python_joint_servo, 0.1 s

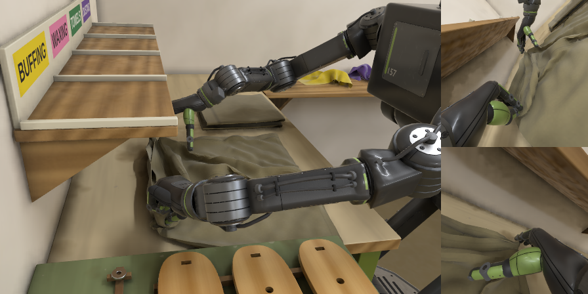R joints 51 27 -54 87 12 -70 67, 645 -152 51, 27 7 -96, 93 -27 24, 96, tips 74 -11 109, 21 104 125, 4 106 126, -12 106 122, -26 101 104. L joints 67 26 -67 36 127 -53 -88, 678 171 31, 27 -29 -92, -35 86 -37, 0, tips 15 -46 123, 25 -50 126, 6 -50 126, -10 -43 56, -22 -42 51. Torso joints 383. Base. Camera 719 757 477, -20 -87 -44, -98 20 5
right.servo_j([0.893, 0.466, -0.949, 1.513, 0.215, -1.220, 1.175])
right.gripper.move(0.096)
right.move_thumb(0.074, -0.011, 0.109)
right.move_index(0.021, 0.104, 0.125)
right.move_middle(0.004, 0.106, 0.126)
right.move_ring(-0.012, 0.106, 0.122)
right.move_little(-0.026, 0.101, 0.104)
left.servo_j([1.165, 0.455, -1.168, 0.625, 2.218, -0.931, -1.533])
left.gripper.move(0.000)
left.move_thumb(0.015, -0.046, 0.123)
left.move_index(0.025, -0.050, 0.126)
left.move_middle(0.006, -0.050, 0.126)
left.move_ring(-0.010, -0.043, 0.056)
left.move_little(-0.022, -0.042, 0.051)
torso.move(0.383)
base.move(0.000, 0.000, 0.000)

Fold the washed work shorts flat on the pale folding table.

right.servo_j([0.868, 0.421, -0.925, 1.533, 0.136, -1.314, 1.302])
right.gripper.move(0.095)
right.move_thumb(0.074, -0.012, 0.109)
right.move_index(0.021, 0.105, 0.124)
right.move_middle(0.004, 0.107, 0.126)
right.move_little(-0.027, 0.105, 0.102)
left.servo_j([1.165, 0.454, -1.167, 0.624, 2.219, -0.932, -1.535])
left.move_thumb(0.021, -0.081, 0.102)
left.move_index(0.017, -0.029, 0.115)
left.move_middle(0.004, -0.030, 0.113)
